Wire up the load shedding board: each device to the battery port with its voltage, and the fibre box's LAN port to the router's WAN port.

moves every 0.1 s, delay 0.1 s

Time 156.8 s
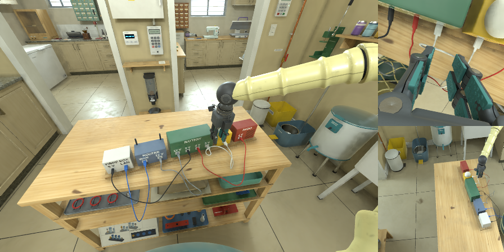C539 R537621376497600507595500533032e635516319

R534526525
R528524522
R521519518502500499500e508514501
R513512512
R506505505
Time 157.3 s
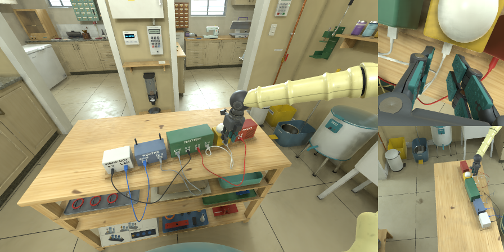C539 R553633387497600509594500533032e643526317

hold
hold
hold
R499500500
hold
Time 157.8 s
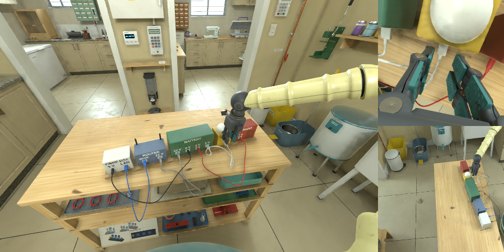C539 R553634388497599510595499533032e643527317

R498499501
hold
hold
hold
R500511500499500500503
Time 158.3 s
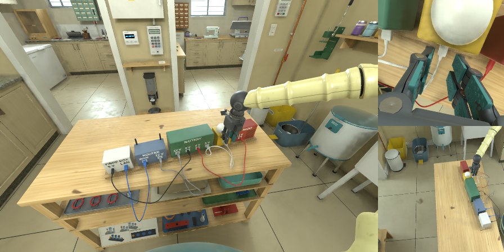C539 R553634388497599510595499533032e643526318

R500522500
R500523500499500500495
R500518500e498508507
R499514501e498507507
R499513501e498505506
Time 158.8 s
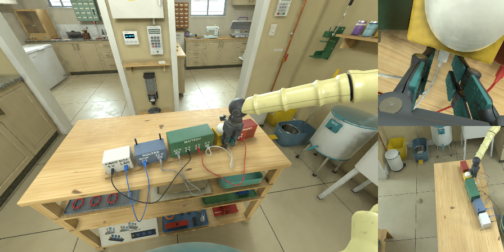C539 R553644389497600508595500533030e641529321

R499508501e498503504
Re500501501
hold
R499499499500500500470
hold
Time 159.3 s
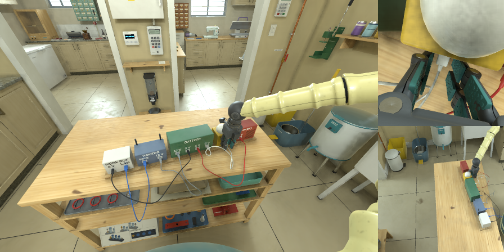C539 R553647389497600509595500533029e640531323

hold
hold
hold
R499499501497500499500
R499498501494500498500
R498498503496500498500
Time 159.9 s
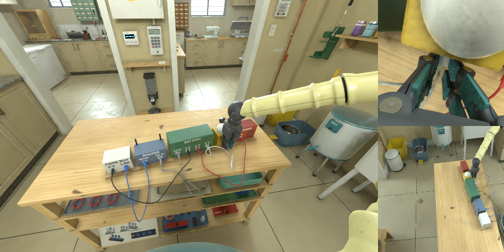C539 R553647389498600506595500533016e639531324

R498499504
R498500505500500500500
R497500507
R497501507
hold
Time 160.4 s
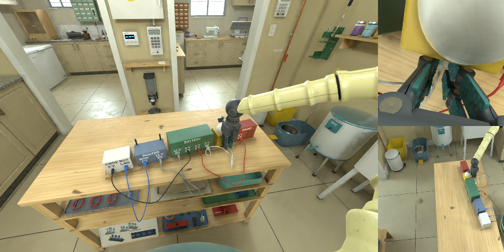C539 R553646390500600501595500532016e637530327

R499501503
R500500499
R500500498
hold
R500500498
